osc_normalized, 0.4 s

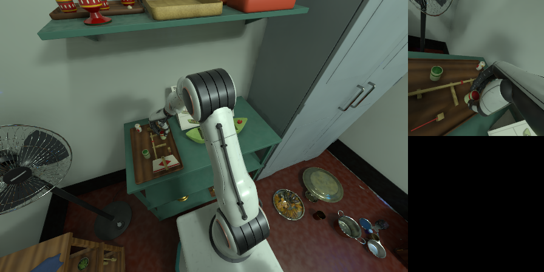R 692 157 90, 0 0 -100, 72 69 0, 26, tips 22 42 177, 33 88 178, 9 90 178, -14 58 84, -30 58 75. Base. Camera 15 130 788, 61 -23 -76, -35 -94 0

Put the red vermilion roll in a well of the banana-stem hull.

[-0.016, -0.208, 0.254, 0.000, -0.007, -0.028, 0.84, -0.001, 0.013, -0.005, -0.003, -0.006, 0.000, 0.000, -0.015, -0.004, -0.005, 0.014, -0.019, -0.003, 0.005, -0.013, 0.000, 0.000, 0.000]
